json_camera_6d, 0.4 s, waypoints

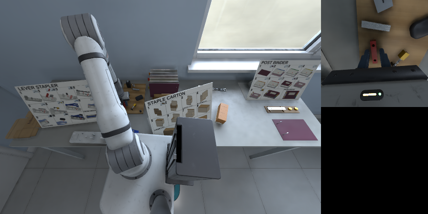R -276 -19 918, 1 53 85, 99 -13 7, 26. Base. Head -85 58. Camera 793, 0 -53 -85
{"arm": {"position": [-0.276, -0.019, 0.918], "rotation": [-0.154, -0.838, 0.524, 0.988, -0.135, 0.074], "gripper": 0.026}, "base": [0.000, 0.000, 0.000], "head": [-1.483, 1.011]}

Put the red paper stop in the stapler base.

{"arm": {"position": [-0.276, -0.018, 0.918], "rotation": [-0.153, -0.838, 0.524, 0.988, -0.135, 0.074], "gripper": 0.019}, "base": [0.000, 0.000, 0.000], "head": [-1.482, 1.011]}
